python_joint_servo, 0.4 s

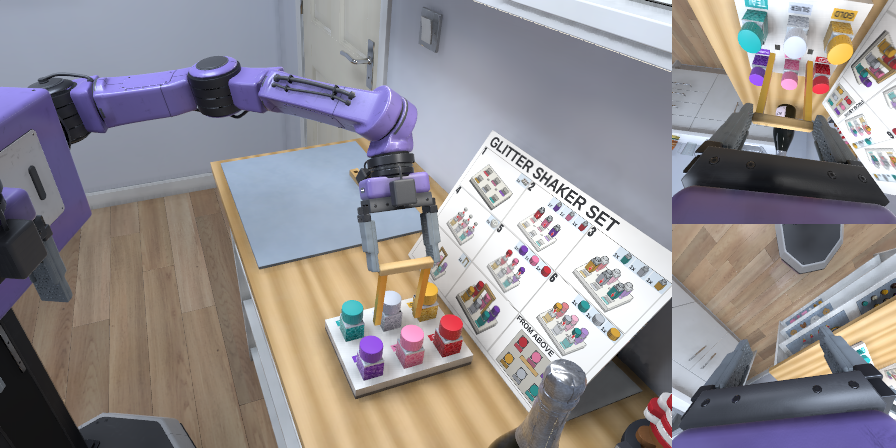R joints 168 65 49 124 -3 -129 98, 335 -261 323, 0 0 -100, 0 100 0, 94. L joints 98 16 84 49 -36 -77 -21, 690 30 191, 19 -55 -81, 94 33 -1, 83. Torso joints 728. Base. Camera 638 -526 654, -7 81 -59, 100 9 1
right.servo_j([2.939, 1.138, 0.857, 2.156, -0.044, -2.252, 1.713])
right.gripper.move(0.094)
left.servo_j([1.715, 0.286, 1.474, 0.856, -0.636, -1.352, -0.362])
left.gripper.move(0.083)
torso.move(0.728)
base.move(0.000, 0.000, 0.000)

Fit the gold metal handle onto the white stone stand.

right.servo_j([2.940, 1.136, 0.857, 2.154, -0.040, -2.254, 1.714])
left.servo_j([1.651, 0.377, 1.474, 1.010, -0.760, -1.138, -0.339])
left.gripper.move(0.073)
torso.move(0.727)
